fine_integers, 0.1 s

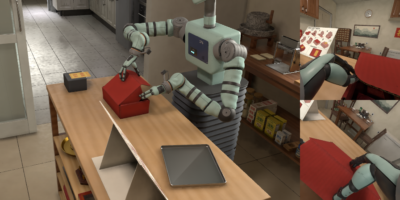R 494 -39 156, -13 17 -98, 99 0 -13, 81, tips 13 -8 104, 18 87 105, 3 87 105. L 495 98 106, 65 -55 -53, -73 -65 -21, 4, tips 19 -30 105, 18 -51 107, 3 -44 104. Base. Camera 1242 1450 877, -45 -77 -46, -87 48 5
49424,-3862,15585,-20768,-20607,-482,8060,1269,-818,10400,1786,8705,10496,344,8722,10520,49546,9753,10649,22876,-11841,13917,434,1850,-3033,10468,1780,-5052,10690,347,-4402,10417,0,0,0

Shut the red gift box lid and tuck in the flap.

49435,-3877,15569,-20762,-20597,-467,8060,1272,-847,10420,1781,8700,10507,335,8638,10491,49541,9713,10633,22845,-11886,13904,962,1825,-2735,10476,1775,-5316,10698,347,-4771,10415,4,6,1
